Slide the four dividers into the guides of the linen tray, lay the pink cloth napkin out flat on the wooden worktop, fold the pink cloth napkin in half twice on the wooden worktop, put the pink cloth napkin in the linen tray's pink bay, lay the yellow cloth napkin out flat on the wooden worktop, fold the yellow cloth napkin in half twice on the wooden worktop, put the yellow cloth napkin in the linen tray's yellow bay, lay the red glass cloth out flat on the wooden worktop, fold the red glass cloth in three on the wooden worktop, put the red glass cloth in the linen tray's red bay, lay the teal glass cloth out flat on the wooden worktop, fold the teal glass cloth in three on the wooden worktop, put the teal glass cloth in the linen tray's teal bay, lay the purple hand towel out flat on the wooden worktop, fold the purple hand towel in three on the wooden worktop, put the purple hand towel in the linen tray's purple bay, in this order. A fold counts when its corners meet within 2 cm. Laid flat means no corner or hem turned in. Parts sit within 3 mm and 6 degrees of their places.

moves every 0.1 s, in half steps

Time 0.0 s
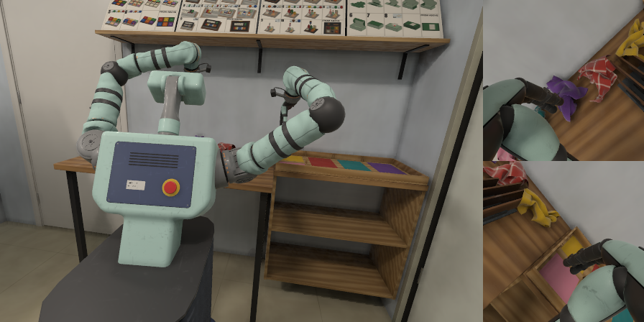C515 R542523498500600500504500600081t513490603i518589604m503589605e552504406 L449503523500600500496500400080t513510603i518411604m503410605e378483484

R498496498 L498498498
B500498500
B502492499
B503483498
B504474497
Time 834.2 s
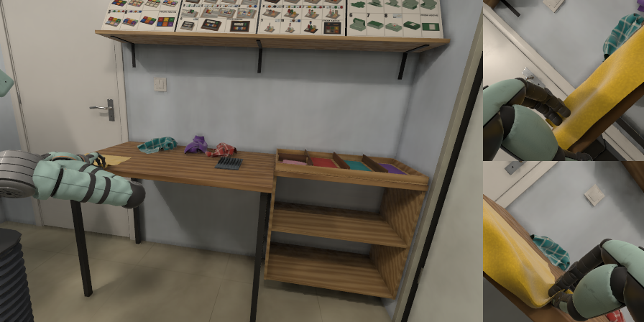C515 R343582506510575565510434575000t508537602i516541605m503546605e406583441 L293586517510575565490566426044t512489605i518432605m503432605e212584471

hold
Li500501500
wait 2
L500492498
L498488498i500501500
L498484496
L497482492m500499500
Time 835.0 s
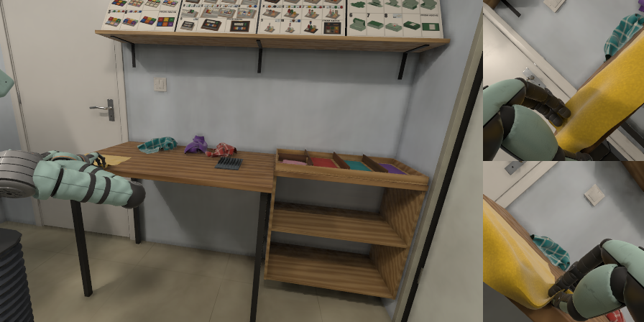C515 R343582506510575565510434575000t508537602i516541605m503546605e406583441 L292585517510575565490566426043t512489605i518433605m503433605e212583471

L496486486498500502500
L494492483i500499500
L496496482500500500500
L496498482
L496500482
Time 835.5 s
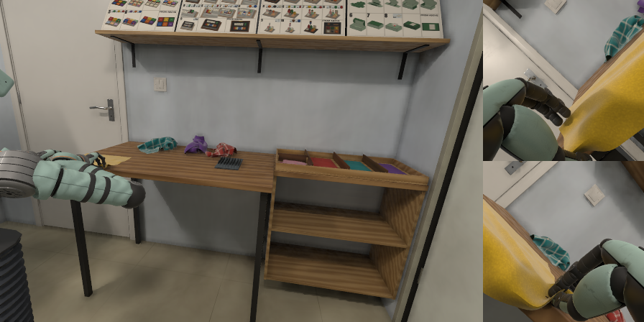C515 R343582506510575565510434575000t508537602i516541605m503546605e406583441 L291583513509576565489565425044t512489605i518432605m503432605e212585470

L496498484
hold
L500498496
Le497490504
hold
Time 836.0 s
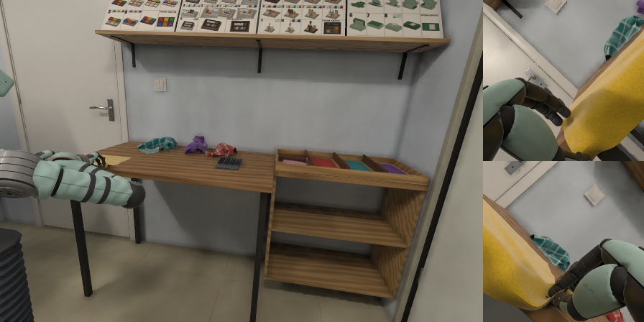C515 R343582506510575565510434575000t508537602i516541605m503546605e406583441 L291584511509576565489565425044t512489605i518432605m503432605e212585470

hold
hold
hold
L500494498i500501500
L497486494t501497500i500502500m500501500
L493478493498502500500t501492499i500505499m500503499
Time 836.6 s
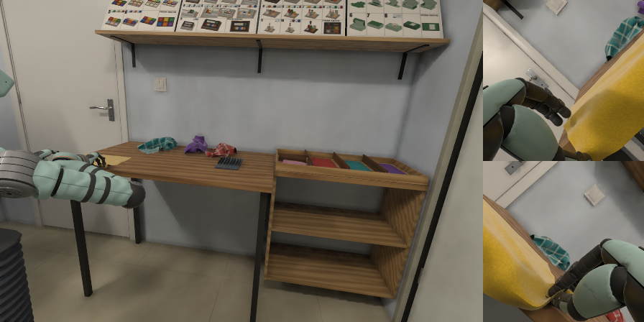C515 R343582506510575565510434575000t508537602i516541605m503546605e406583441 L290582511509576565489565425042t513488605i518433605m503433605e212585470

L493468495496502500500t500496500i500504500m500504500
L496460500492500501500t500495499i500504500m500502500
L501454510490498501500t500499500i500501500
L508452519488500501500t500496500i500505500m500504500e525474523
L518460532486500502500e529468527
